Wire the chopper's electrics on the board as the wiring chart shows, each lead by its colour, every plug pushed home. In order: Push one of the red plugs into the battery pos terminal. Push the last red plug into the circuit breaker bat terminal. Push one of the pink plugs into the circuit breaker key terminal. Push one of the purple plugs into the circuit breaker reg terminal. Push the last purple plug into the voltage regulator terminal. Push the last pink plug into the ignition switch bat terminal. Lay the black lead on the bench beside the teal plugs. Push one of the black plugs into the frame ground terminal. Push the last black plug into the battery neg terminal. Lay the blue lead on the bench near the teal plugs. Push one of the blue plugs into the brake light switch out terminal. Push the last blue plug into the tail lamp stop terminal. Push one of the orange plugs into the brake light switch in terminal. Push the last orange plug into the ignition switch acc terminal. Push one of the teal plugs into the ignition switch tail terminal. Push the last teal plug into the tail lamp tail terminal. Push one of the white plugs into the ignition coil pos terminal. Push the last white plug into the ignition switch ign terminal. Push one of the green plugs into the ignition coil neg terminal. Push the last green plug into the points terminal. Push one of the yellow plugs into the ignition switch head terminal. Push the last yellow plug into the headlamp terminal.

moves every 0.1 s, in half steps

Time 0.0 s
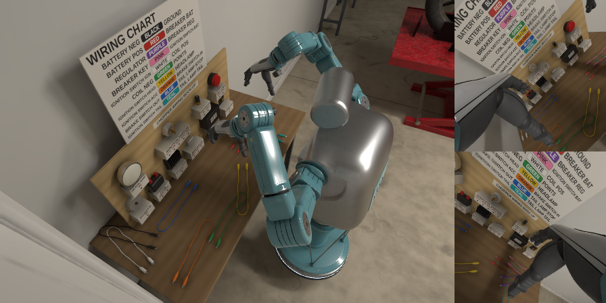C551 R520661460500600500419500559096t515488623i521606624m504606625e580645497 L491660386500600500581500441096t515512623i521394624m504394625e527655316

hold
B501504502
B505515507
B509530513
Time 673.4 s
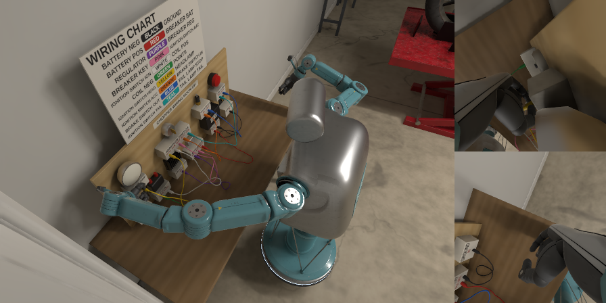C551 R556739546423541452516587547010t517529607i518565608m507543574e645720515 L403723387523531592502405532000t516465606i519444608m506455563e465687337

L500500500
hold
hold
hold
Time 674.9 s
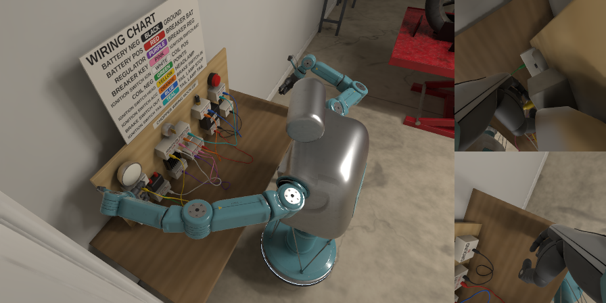C551 R556739546422541452516587547010t517529607i518565608m507543574e645720515 L403723388523531592502405532013t517473607i517434608m506456569e464687337

L500498496i500501500m500501505
L500496488
L500494477
L500490462
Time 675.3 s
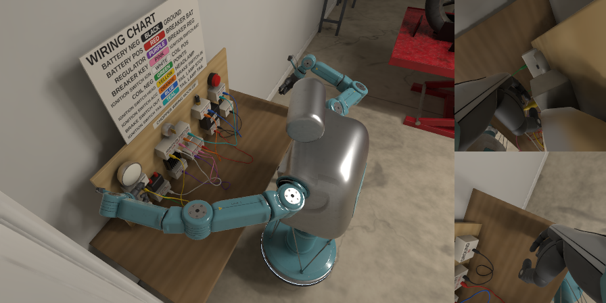C551 R556739546422541452516587547010t517529607i518565608m507543574e645720515 L403722385523531592502405532011t517471607i517435608m506457573e465687336

L506490457
L511492460
L516496467
L516500477
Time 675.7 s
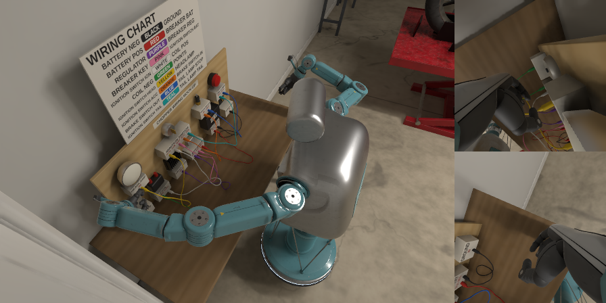C551 R556739546422541452516587547010t517529607i518565608m507543574e645720515 L405720377523531592502405532011t517471607i517435608m506457573e467687330

L511502486
L506500494
hold
L500500500
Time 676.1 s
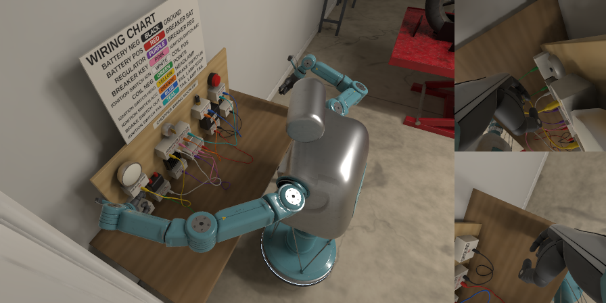C551 R556739546422541452516587547010t517529607i518565608m507543574e645720515 L407720375523531592502405532011t517471607i517435608m506457573e468687326

Rt500499500 Lt500501500i500499500
Rt499493501i499506500 L508500498500502500500t499506500i499494500
Rt499489500i499512500 L521498492499504502500t499511500i499488500
Rt498487504i498516505 L537494483499508506500t498513505i498485505m500500501
Rt497485512i498517514 L549490474497510508500t498515512i498483514
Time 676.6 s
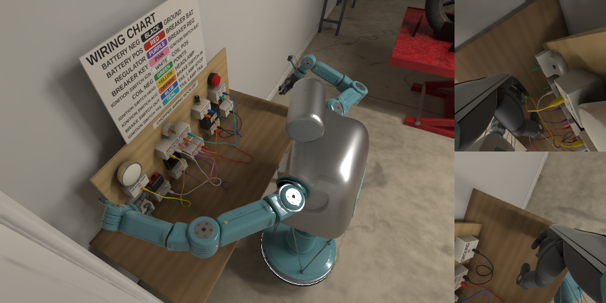C551 R556739546423541452516587547026t516519608i516577609m507543574e645720515 L411720373526532591505405532026t516481608i516423610m506457574e471686321

Rt499484516i499516516 L561488470498514511500t499516516i499484516
Rt502481512i500515510 L569488468498516511500t501519512i500485510
Rt503483505i501514502 L575486467497516512500t502517505i501489503
Rt501487500i500511499 L578486466495516511500t501513500i500489499
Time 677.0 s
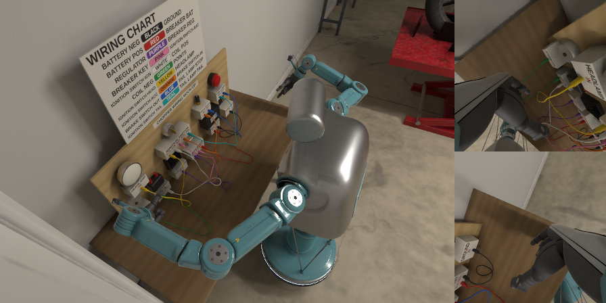C551 R556739546422541452516587547056t516499624i515597625m507543574e645720515 L423718367531536588514407533057t516501624i515403625m506457574e481689306

Rt498492499 L575486467496516510500t499508498i500493498
L569486472497516508500
L556488478497514508500
L541490483499510506500t500501500
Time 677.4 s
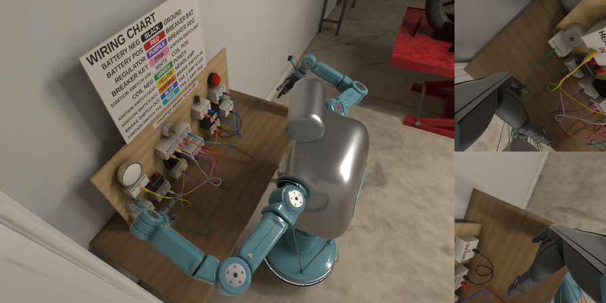C551 R556739546422541452516587547071t515488623i515606624m507543574e645720515 L439715361537541583525409533070t515511623i515397624m506457574e491695297

L525494490
hold
L500500500500502500500
hold
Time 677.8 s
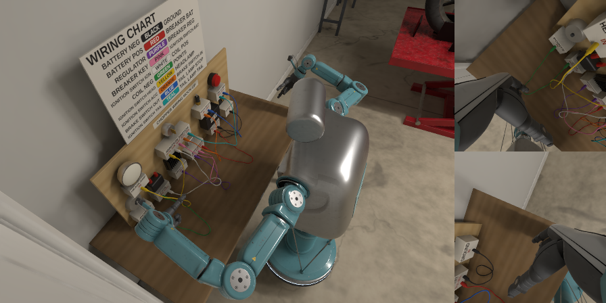C551 R556739546422541452516587547071t515488623i515606624m507543574e645720515 L443714359539542582528410533071t515512623i515397624m506457574e493696295

L500500500
hold
hold
hold
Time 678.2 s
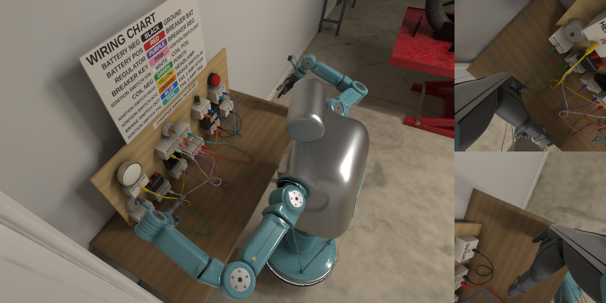C551 R556739546423541452516587547071t515488623i515606624m507543574e645720515 L443714359539542582529410533070t515512623i515397624m506457574e493696295

hold
hold
hold
hold
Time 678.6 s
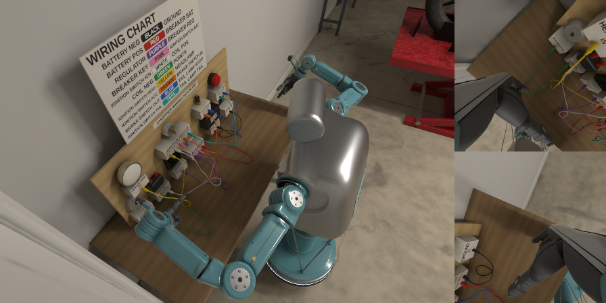C551 R556739546423541452516587547071t515488623i515606624m507543574e645720515 L443714359539542582529410533070t515512623i515397624m506457574e493696295

done
